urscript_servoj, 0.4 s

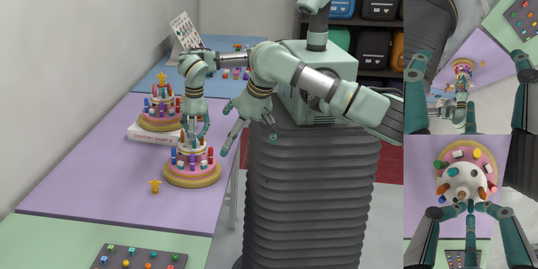R joints 84 10 -78 105 -140 131 92, 418 19 165, 0 -3 -100, -70 72 -2, 17, tips 0 -17 146, 14 8 146, -15 8 146. L joints 21 102 6 117 -86 107 51, 323 380 341, 17 -39 -91, 61 76 -22, 142, tips 0 82 147, 71 -41 147, -71 -41 147. Torso joints 330. Base. Camera 511 1413 831, -8 -90 -43, -100 8 1
servoj([1.4734, 0.1732, -1.3545, 1.8294, -2.4413, 2.2797, 1.6117]) # right
rq_move(224) # right
set_thumb([0.000, -0.017, 0.146]) # right
set_index([0.014, 0.008, 0.146]) # right
set_middle([-0.015, 0.008, 0.146]) # right
servoj([0.3680, 1.7778, 0.1068, 2.0443, -1.4942, 1.8637, 0.8913]) # left
rq_move(0) # left
set_thumb([0.000, 0.082, 0.147]) # left
set_index([0.071, -0.041, 0.147]) # left
set_middle([-0.071, -0.041, 0.147]) # left
set_torso([0.330])
set_base([0.000, 0.000, 0.0000])

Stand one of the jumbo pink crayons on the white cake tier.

servoj([1.5510, 0.2878, -1.3113, 1.9148, -2.3619, 2.3283, 1.5708]) # right
rq_move(210) # right
set_thumb([0.000, -0.021, 0.147]) # right
set_index([0.018, 0.010, 0.147]) # right
set_middle([-0.018, 0.011, 0.147]) # right
servoj([0.3630, 1.7800, 0.1115, 2.0459, -1.4917, 1.8603, 0.8943]) # left
set_base([0.000, 0.000, -0.0005])
